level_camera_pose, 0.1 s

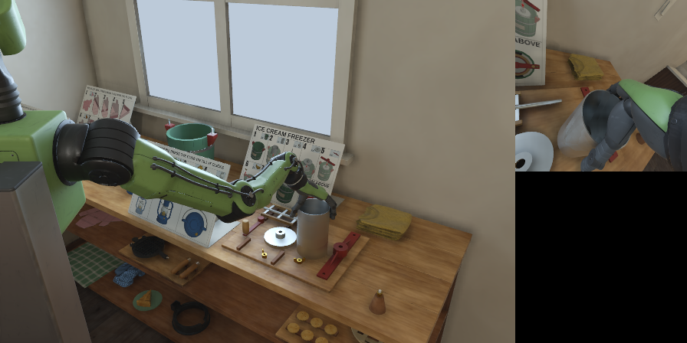R 168 760 1175, 0 100 0, 99 0 14, 96, tips 15 -23 117, 21 111 121, 4 104 125, -12 104 122. Base. Camera 918, -1 46 89, 100 2 0
R542690544500600500599500514096t500500500i500500500m500500500r500500500 B500500500

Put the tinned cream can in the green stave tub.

R542690544500600500599500514091t502530508i499479505m500485500r500499500
